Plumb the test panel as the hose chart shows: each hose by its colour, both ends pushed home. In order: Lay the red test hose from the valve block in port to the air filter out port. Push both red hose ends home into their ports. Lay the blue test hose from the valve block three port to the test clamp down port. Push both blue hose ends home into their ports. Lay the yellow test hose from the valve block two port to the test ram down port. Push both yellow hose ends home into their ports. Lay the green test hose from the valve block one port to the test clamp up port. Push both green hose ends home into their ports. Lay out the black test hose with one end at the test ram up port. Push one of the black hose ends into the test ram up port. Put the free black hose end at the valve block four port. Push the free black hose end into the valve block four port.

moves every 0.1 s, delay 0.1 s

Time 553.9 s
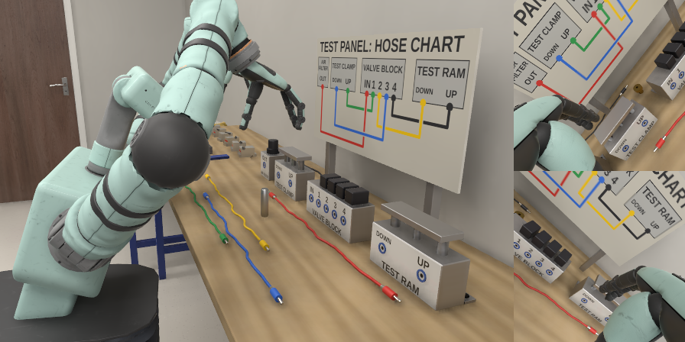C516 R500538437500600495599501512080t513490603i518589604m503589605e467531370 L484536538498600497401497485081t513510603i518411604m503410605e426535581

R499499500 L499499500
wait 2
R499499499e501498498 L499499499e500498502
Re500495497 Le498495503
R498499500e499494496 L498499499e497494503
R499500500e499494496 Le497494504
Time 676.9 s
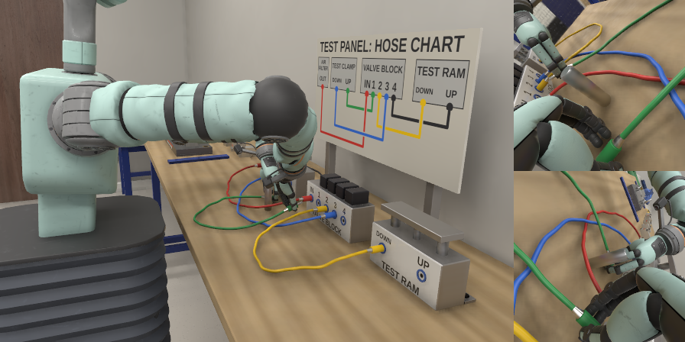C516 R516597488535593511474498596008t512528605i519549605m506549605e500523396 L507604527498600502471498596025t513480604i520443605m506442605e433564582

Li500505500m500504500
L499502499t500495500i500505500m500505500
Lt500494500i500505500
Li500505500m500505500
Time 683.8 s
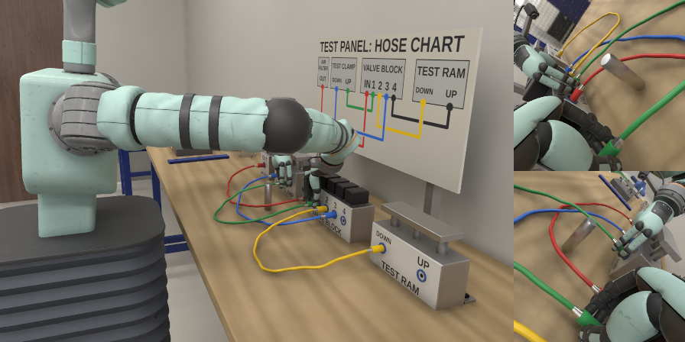C516 R528597492505600500478501598010t513527605i520549605m506550605e503531410 L518595531508600505469497595008t512475605i522456606m505453605e437559581

R485500495502497493500t501498500i500502500m501502500e499494490 L487499497500501501500t501501500i501498500m500498500
R485499495502497493500t501498500i500502500m500502500e498496489 L487498496t501502500i500497500m500498500
R491499497502498496500t501495500i500506500m500505500e499500495 L492498497t501505500i500493500m500494500
R497499499t500496500 Lt500505499i500490500m500493500
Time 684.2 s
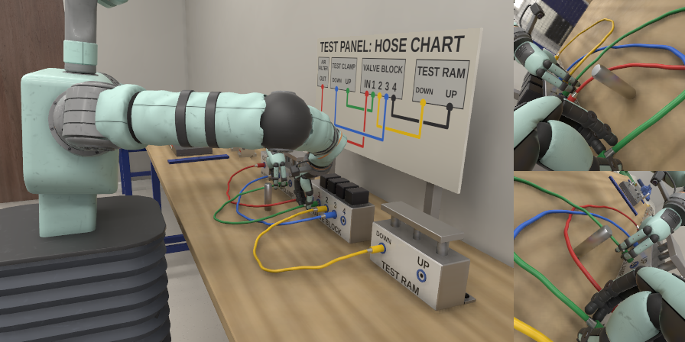C516 R524597491515599504475500597014t513525605i520552606m507553606e502529405 L513595530507600505470497596013t513477605i522453605m505451605e435559584

Rt500498500m499503500 Lt500501499i499492500
Lt499498500i498495500
hold
L498498500
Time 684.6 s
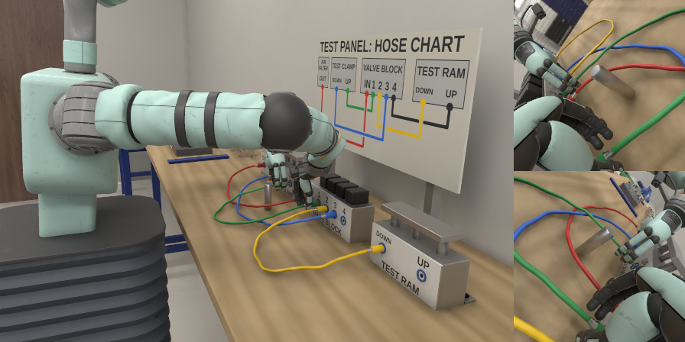C516 R524598491515599504474500597022t513522605i520556605m506556606e502529404 L513595530507600505471497596022t513479605i521444605m505444605e435559583

R497497500 Lt500499500
R497497500 L498498500
hold
L499498500
hold
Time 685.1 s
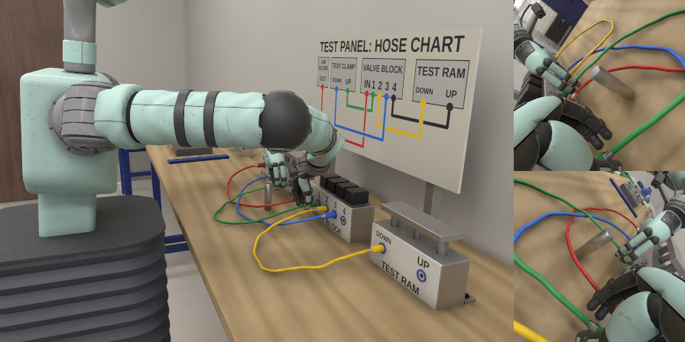C516 R523597491515599504474500597022t513522605i520556605m506556606e502528404 L513595530507600505470497596021t513478605i520444605m505444605e435559584

hold
Rt500506500i500494500m500494500 Lt500494500i500505500m500505500
hold
Rt500506500i500494500m500494500 Lt500494500i500506500m500505500
Rt500505500i500494500m500494500 Lt500494500i499506500m500506500
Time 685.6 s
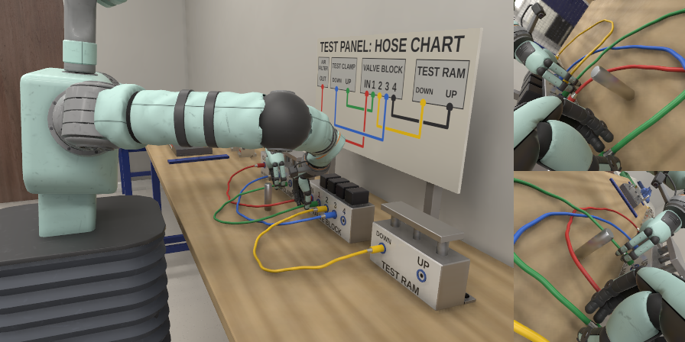C516 R523597491515599504474500597012t513527605i520552606m506551606e502528404 L513595530507600505470497596013t513473605i520448606m505448605e434559584

Rt500505500i500494500m500494500 Lt500494500i500506500m500505500
Rt499500499i500494499m500499499 Lt500499500i500506500m500501500
Ri499493499 Lt500500499i500506500m500500499
Rt500500499i499494499 Lt500490497i499503499m500506498
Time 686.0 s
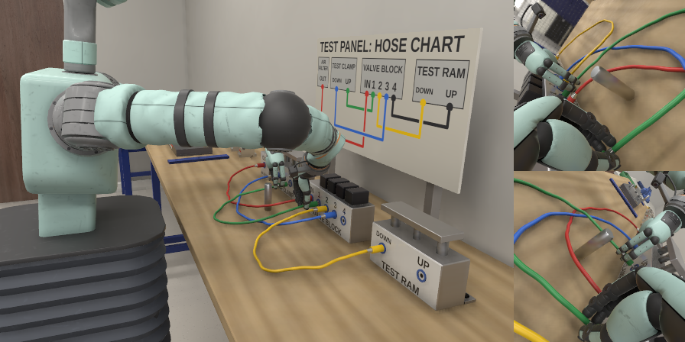C516 R523597491515599504474500597007t513528605i521545605m506549606e502528404 L513595530507600505471497596007t513472606i521454606m505450606e434559584

Lt501480494i498507497m499510496
Rt500501500i500495499 Lt503473489i497510494m499514494
R500499500t501510497i498495498m499495498 L501499500t503471487i497511494m499515493
R502499500t502520493i497491496m499491496 L503499501
